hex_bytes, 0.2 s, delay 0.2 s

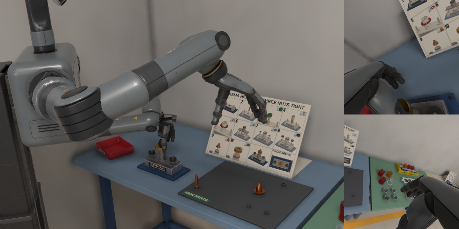R 144 414 1037, 0 100 0, 99 0 16, 96, tips 17 -13 122, 29 106 123, 6 107 125, -18 107 121. L -68 741 1627, 0 100 0, -29 0 -96, 66, tips 17 -4 124, 27 -86 125, 6 -86 125, -13 -40 67. Camera 853, -2 35 93, 100 7 0

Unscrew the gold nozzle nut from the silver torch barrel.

7FB7FF8018008008000008008008008008008008008008008008008007A474A8057FE80398F5FE7F67EA7FD800800800800800800800800800
